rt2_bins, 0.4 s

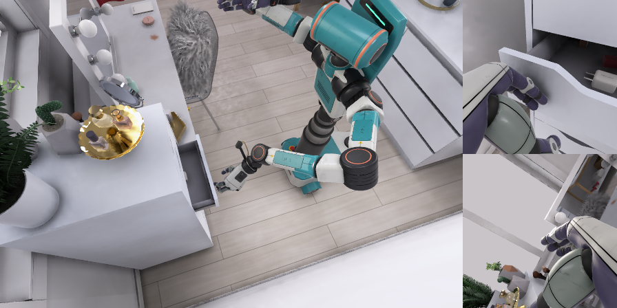R 461 -145 498, 77 62 13, 63 -77 -8, 93, tips 15 -10 122, 21 103 119, 4 105 123, -13 105 119, -28 101 98. L 649 239 35, 45 -43 -78, -68 -73 1, 44, tips 15 -17 122, 24 -75 123, 6 -78 123, -9 -31 78, -19 -32 70. Camera 705 625 1018, -12 -44 -89, -95 30 -2

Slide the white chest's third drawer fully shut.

0 128 128 128 128 128 128 0 128 128 128 128 128 128 128 128 128 128 128 128 128 128 128 176 128 128 118 118 127 124 128 128 128 128 127 128 128 128 128 128 128 128 128 128 128
